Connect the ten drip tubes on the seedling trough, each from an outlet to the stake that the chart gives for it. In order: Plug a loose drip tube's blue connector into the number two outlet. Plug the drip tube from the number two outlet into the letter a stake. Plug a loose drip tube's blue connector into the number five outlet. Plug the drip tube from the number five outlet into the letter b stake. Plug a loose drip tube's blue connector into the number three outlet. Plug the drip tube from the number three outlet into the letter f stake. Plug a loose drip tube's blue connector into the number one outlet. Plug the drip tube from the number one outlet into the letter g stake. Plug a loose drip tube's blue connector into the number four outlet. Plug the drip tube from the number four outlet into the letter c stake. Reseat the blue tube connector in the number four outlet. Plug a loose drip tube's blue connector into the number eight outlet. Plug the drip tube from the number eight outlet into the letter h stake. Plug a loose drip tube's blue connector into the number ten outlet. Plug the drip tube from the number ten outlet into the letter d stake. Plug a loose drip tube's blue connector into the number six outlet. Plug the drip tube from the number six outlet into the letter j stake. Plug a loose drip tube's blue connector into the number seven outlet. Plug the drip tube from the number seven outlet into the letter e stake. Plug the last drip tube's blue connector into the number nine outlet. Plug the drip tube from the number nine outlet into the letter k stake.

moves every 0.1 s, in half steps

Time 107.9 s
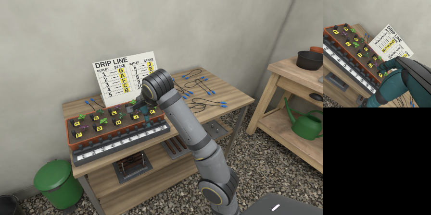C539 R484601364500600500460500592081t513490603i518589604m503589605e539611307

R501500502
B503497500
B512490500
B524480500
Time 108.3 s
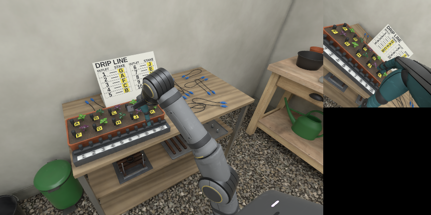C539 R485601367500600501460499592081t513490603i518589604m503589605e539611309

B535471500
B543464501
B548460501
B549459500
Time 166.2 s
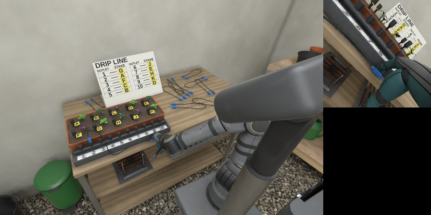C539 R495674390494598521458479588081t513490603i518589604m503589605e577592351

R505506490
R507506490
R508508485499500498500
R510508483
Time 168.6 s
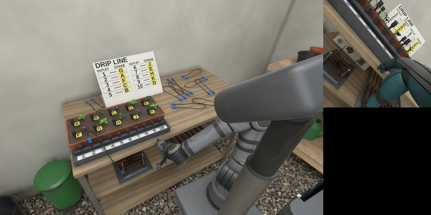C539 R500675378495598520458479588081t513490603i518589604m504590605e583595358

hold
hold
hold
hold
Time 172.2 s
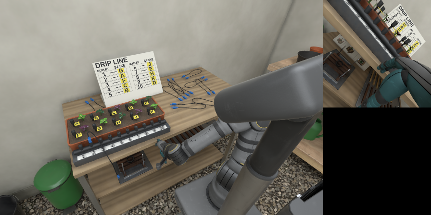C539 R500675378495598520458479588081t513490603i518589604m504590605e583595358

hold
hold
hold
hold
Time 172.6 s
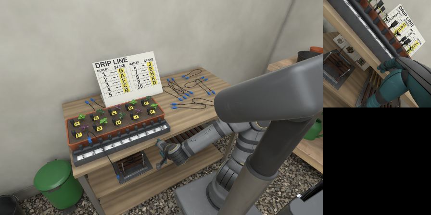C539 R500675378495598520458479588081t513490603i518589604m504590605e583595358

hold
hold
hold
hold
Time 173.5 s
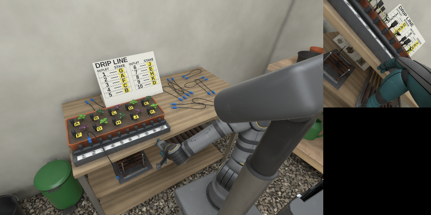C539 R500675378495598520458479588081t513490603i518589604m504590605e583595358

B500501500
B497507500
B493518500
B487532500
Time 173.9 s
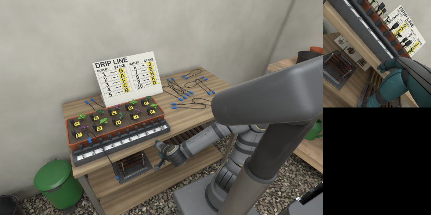C539 R497675375495598520458480588081t513490603i518589604m504590605e581595356

B483544501
B479554501
B477560501
R498500501 B475562500
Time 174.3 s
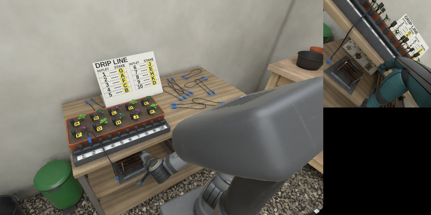C539 R482675361495598520458480588081t513490603i518589604m504590605e566595341

B476561500
B478557500
B481549501
B485538501
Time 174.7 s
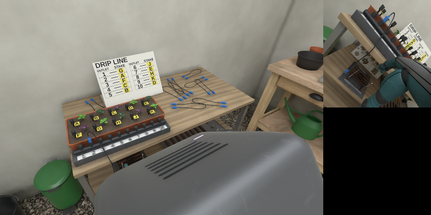C539 R463675342495598521457479588081t513490603i518589604m504590605e548595324

B490525500
B495512500
hold
hold
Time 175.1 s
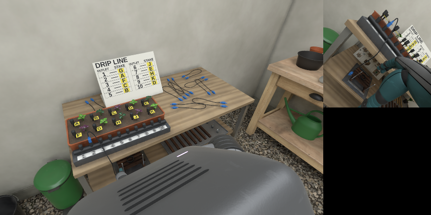C539 R460675338495598520457479588081t513490603i518589604m504590605e543595319

hold
hold
B497504500
B490513500
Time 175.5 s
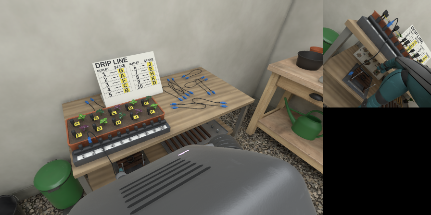C539 R460675338495598520457480588081t513490603i518589604m504590605e543595318

B480526500
B473534500
B472536500
B478528499
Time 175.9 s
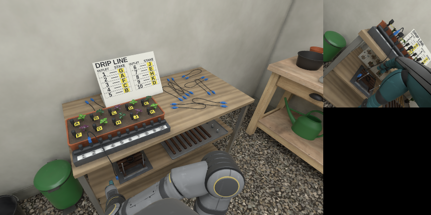C539 R453675325495598521457479588081t513490603i518589604m504590605e536595305

B488515499
hold
hold
hold
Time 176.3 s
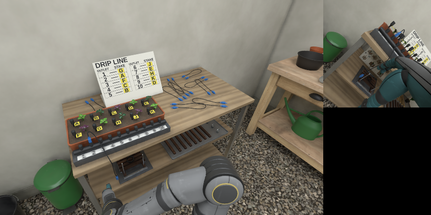C539 R451675321495598520458480588081t513490603i518589604m504590605e534595301

hold
hold
hold
R492504517500498500500t500501500i500497501m500499500
R484512532502498499500t500506502i500493502m500497501
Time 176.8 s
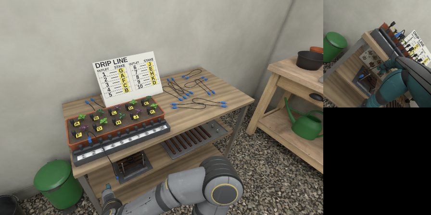C539 R450675322495598520457479588081t513490603i518587605m504590605e534595301

R471522557504496499500t500501500i500496501m500497500
R461532574506494498500t500506501i500493500m500493500
R453536589508492498500t500510500i500491499m500489499
R451536598510490497500t500506500i500497499m500488500e357482359
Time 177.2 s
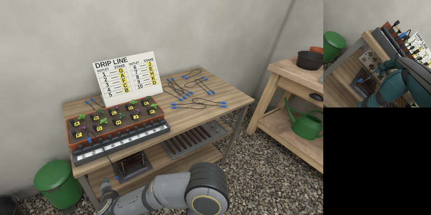C539 R445680332496597523454478586067t513499605i517577605m504580605e524591294

R453536595514484498500t500508500i500496500m500488500
R466544583520478496500i500494500m500495500e335526363
R482560566522472491500t500506500i500494500m500495500
R498574544525468486500t500505500i500495500m500496500
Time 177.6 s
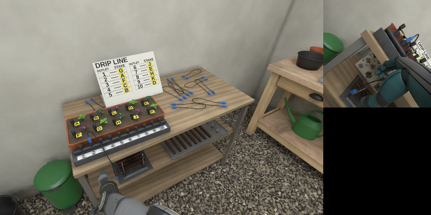C539 R439686345495594533445470578054t513505605i517572605m504571605e501593273

R507578529525466486500t500505500i500495500m500495500
R509578518528462488500t500504500
R508576514528460490500t500504500i500495500m499496500e419546522
R510576514530458489500t500504500e407560510
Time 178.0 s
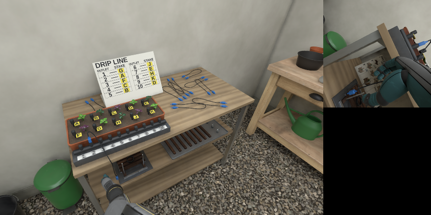C539 R440697349495589546430464561044t513510605i517566605m503566605e488598276

R510576514530460489500t500505500i500497500e400576500
R512574513530460489500t499500500i500499500m500499500e396590495
R513568515530460489500t500501500e399602490
R515560514530460489500t500507499i500495499m500497499e409610487
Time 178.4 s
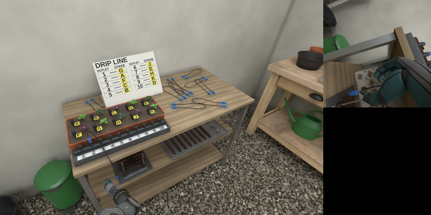C539 R442707351490582557418461542040t513512605i517565605m503565605e473610275

R515548514530460489500t500501500i500499500m500499500e423610487
R516538512530460489500t500503500i500499500m500499500
R516528512530462489500t500507499i500495500m500497500
R517524514532462489500t500501500i500499500m501500500
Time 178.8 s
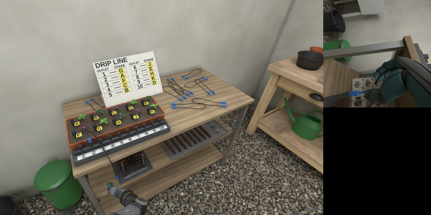C539 R444713354481571567409461515030t513519604i517560605m503562605e462626274

R517522516532462489500t500505499i500497500m500498500
R518522518532462489500t500497500i500502500m500500501
R517522516532460489500e476580532
R517522516532462489500t500497501e484570544
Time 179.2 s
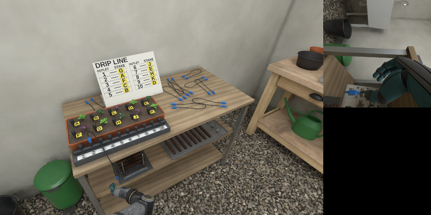C539 R445716356472562573406466494031t513518604i517561605m503562606e457638277

R517522514532460489500e489558555
R517520516532462489500e495548562
R517520516532462489500t500501500e498544563
R520520517530462489500e503542566
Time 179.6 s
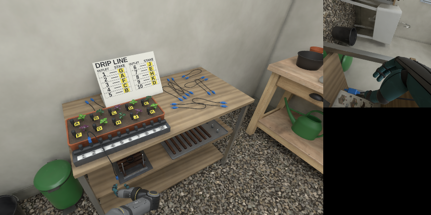C539 R447719358459550576409476467033t513517605i517562605m503562606e456646285

R520520517530462489500m500499500e506542565
R520522517530460489500e511540566
R517522516530462489500i500499500e512534563
R515520516530464489500
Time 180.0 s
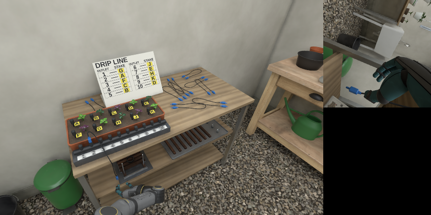C539 R450722361447541574416489446032t513517604i517561605m503561606e457652295

R513516515527468492500
R512514513521474494500
R509508510515480496500
hold
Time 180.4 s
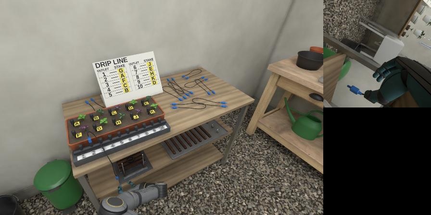C539 R451724362438535570424498435031t513517604i517561605m503561606e460654303

hold
R502500501
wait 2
R495504506
R491508511
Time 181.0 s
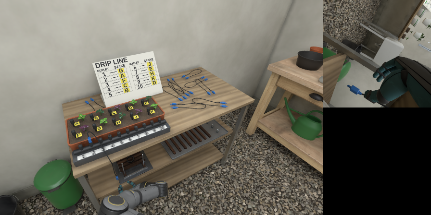C539 R451724363437534570425499433031t513517604i517561605m503561606e460654304

R483512520502500501500e512484526
R476514526503502503500e516482535
R472518531504502505500e524482545
R466520535504502505500
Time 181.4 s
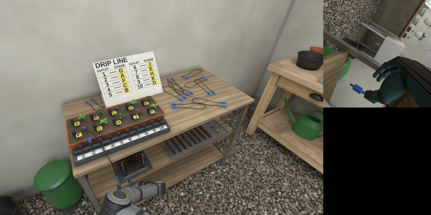C539 R448726366437532571425499434031t513517604i517561605m503561606e462652308

R467522537504502505500
R468518534
R475516528503502503500
R480514523e508508514
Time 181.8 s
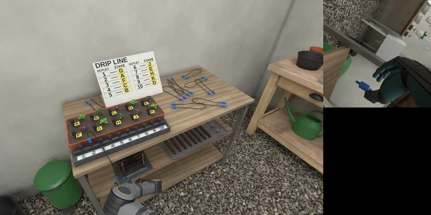C539 R443729371437530572425499434031t513517604i517561605m503561606e464654312

R488508516
R495504510501500502500
hold
hold
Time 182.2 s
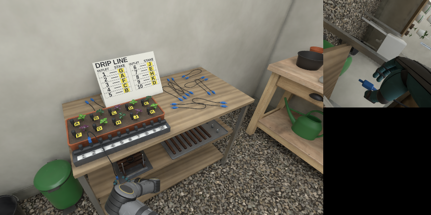C539 R441730373437529572424499435031t513517604i517561605m503561606e465654314

hold
R499502502i500501500
R495502504t500502500i500499500m500499499
R490504507502498499500t500505499i500498500m500497499e504500507
R486504510502496499500t500502500i500499501m500498500
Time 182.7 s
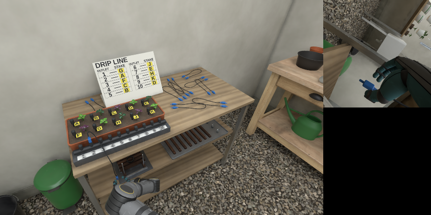C539 R441731373437529572424498434030t513518604i517561605m503561605e465655314

R485506513t500504500i500499500m500499500e511498516
R485506513500496500500t500508498i500495499m500497499
R487506512500496500500t500499500i500499500m500499500
R490504509m500500501e508500512
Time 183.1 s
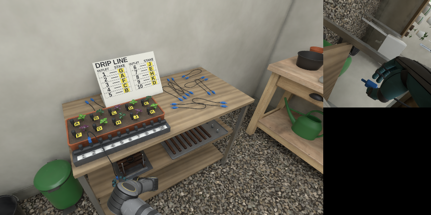C539 R438732375435528571426499433020t513524603i517557605m503557605e467655316

R493504506m500501501
R497502503m500501500
R499500502
hold
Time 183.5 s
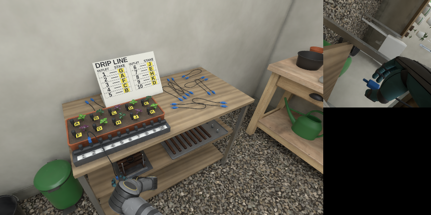C539 R437732376435528570427499432026t513520604i517559605m503559605e467655317

hold
hold
Rt500505500i500495500m500495500
hold
Ri500494500m500495500
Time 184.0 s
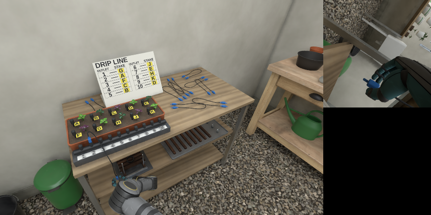C539 R437732376435528570426499432019t513523604i517555606m503555605e467655317

Rt500504500i500494500m500495500
Rt500503500i500494500m500495500
Rt500503500i500494500m500495500
Rt500504500i500494500m500495500
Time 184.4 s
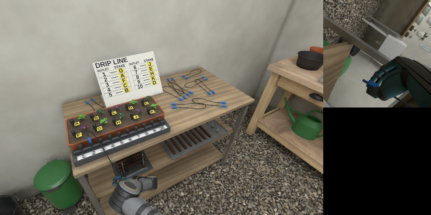C539 R437732376435528570426499432011t513526605i517549606m503550606e467655317

Rt500499500i500499499m500495500
Rt500503499i500496498m500499499
Rt501510497i500493497m500498498
Rt501517495i500490497m500497498
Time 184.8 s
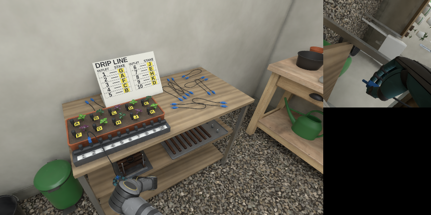C539 R437732376435528570426499432009t513526604i518547605m503548605e467655317

Rt501518494i499489496m500496498
Rm500495498
Ri499488495
hold
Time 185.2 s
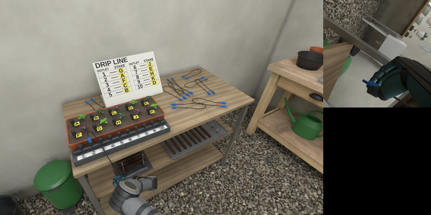C539 R437732376435528570426499432008t512527604i518547606m503548605e467655317

R504494493
R509488481499504498500
R516476462498508499500
R521464442497512497500
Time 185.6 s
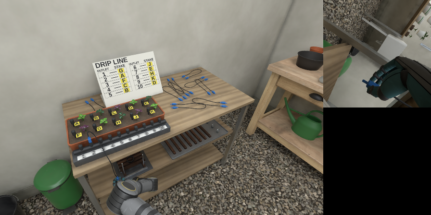C539 R439730373437529572425499434008t512527604i518547606m503548605e466653316

R520448425495514497500e479422450
R516428418494518495500
R503408426492522494500e480392404
R486390439492524494500e481394370
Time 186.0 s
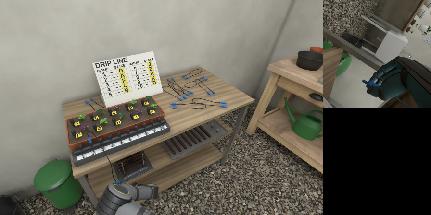C539 R441720362445533576419500441008t512527604i518547606m503548605e463640307

R471378457492524494500e489400349
R461372468493524496500
R457370475493526496500
R458370477493526496500
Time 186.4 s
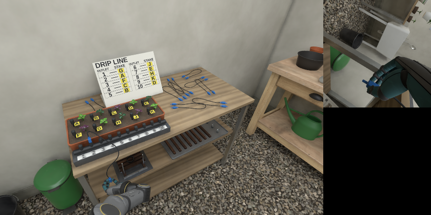C539 R435701357456537581412500452008t512527604i518547606m503548605e463624285

R458370479492526494500t503517494
R460370478492526494500
R464374477492526494500
R467382480493524496500
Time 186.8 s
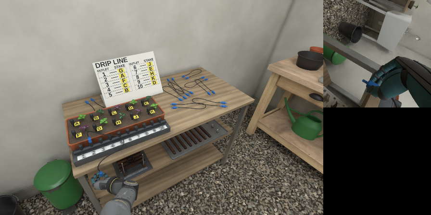C539 R430684354466541585407501462008t513527604i518547606m503548605e479605272

R474400483493520496500
R480422487493516496500
R485446492495512497500
hold
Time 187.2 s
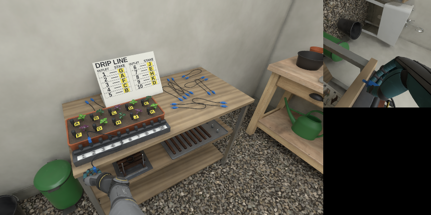C539 R426670351476545586404502472008t513527604i518547606m503548605e494596268

hold
hold
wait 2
R501498502
R502492501e506490507
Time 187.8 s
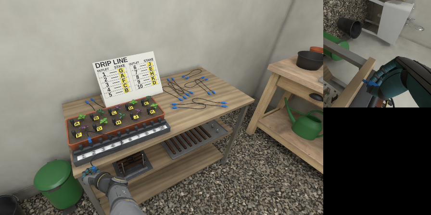C539 R426669351477545586404502473008t513527604i518547606m503548605e495596268

R502478501e506478507
R502462501e506460505
R501446502e505448503
R501432502e513438502
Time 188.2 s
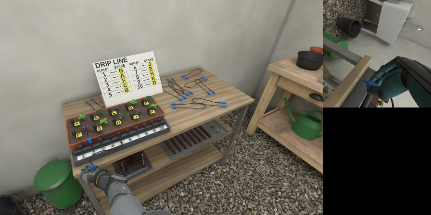C539 R426664351477545586404502473008t513527604i518547606m503548605e496591269

R501430502e511436503
R501434502e509438502
R500438500e504440501
R502440501e502442499
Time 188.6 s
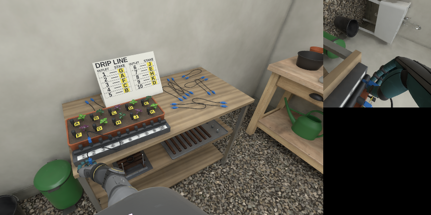C539 R426654351477545586404502473008t513527604i518547606m503548605e498582269

R502440501e502442499
R502442501e500442500
R501444502e498442499
R501444502e498442499
